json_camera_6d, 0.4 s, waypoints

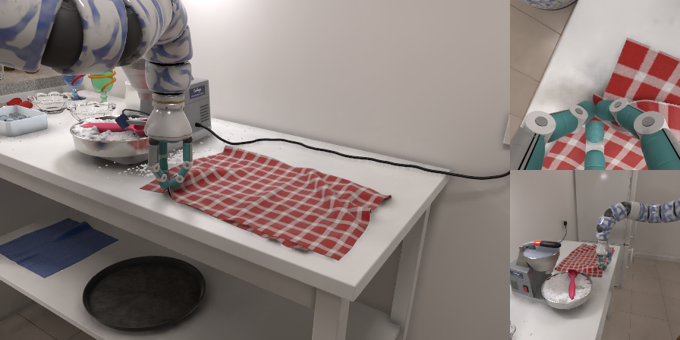R -175 21 954, -7 94 33, 55 -24 80, 1, tips 0 -8 147, 8 5 147, -8 4 147. Camera 406, 3 -93 -36
{"arm": {"position": [-0.175, 0.021, 0.954], "rotation": [-0.830, -0.237, 0.504, 0.553, -0.241, 0.797], "gripper": 0.001, "thumb": [0.000, -0.008, 0.147], "index": [0.008, 0.005, 0.147], "middle": [-0.008, 0.004, 0.147]}}

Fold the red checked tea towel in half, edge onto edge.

{"arm": {"position": [-0.178, 0.039, 0.958], "rotation": [-0.830, -0.236, 0.505, 0.553, -0.232, 0.800], "gripper": 0.050, "thumb": [0.000, 0.027, 0.121], "index": [-0.032, -0.018, 0.106], "middle": [0.031, -0.018, 0.106]}}
